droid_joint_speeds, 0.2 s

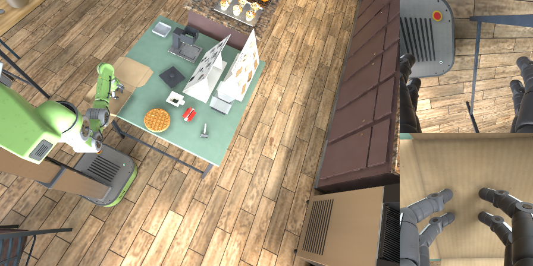R joints -28 1 55 41 140 119 -14, 497 21 778, 1 0 -100, -100 -2 -1, 32, tips 18 -24 146, 18 24 146, -18 24 146, -18 -25 147. L joints -77 -37 5 127 129 113 40, 177 54 714, 25 1 -97, 97 2 25, 126, tips 18 73 147, 18 -74 147, -18 -74 147, -18 73 147. Torso joints 676. Base. Camera -22 -723 2064, 38 7 -92, 43 -89 11

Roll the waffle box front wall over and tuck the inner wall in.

[0.00, 0.00, 0.00, 0.00, 0.00, 0.00, 0.00, 0.74, 0.000, 0.000, 0.000, 0.000, 0.000, 0.000, 0.000, 0.000, 0.000, 0.000, 0.000, 0.000, 0.03, 0.00, 0.00, 0.00, 0.01, -0.01, -0.02, 0.00, 0.000, 0.000, 0.000, 0.000, 0.000, 0.000, 0.000, 0.000, 0.000, 0.000, 0.000, 0.000, 0.000, 0.000, 0.000, 0.00]
